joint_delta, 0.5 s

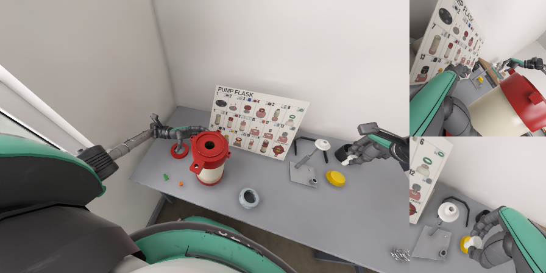R joints 100 84 -110 121 47 -59 68, 464 -352 944, 0 -1 -100, 96 -28 1, 16, tips 15 31 124, 24 60 125, 7 63 125, -10 43 56, -22 41 51. L joints 30 36 -37 48 142 -90 -28, 418 191 855, -56 -83 1, -83 56 -1, 96, tips 15 36 106, 21 -130 107, 4 -130 108, -13 -130 105, -30 -123 85. Torso joints 297. Base. Head 19 48. Camera 105 25 1345, 58 22 -79, 32 -95 -2

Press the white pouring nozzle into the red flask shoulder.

R554544589572736521125485t502516495i498491497m500491496r500500500l501500500 Lt500500500i500500500m500500500r500500500l500498497 B500500500
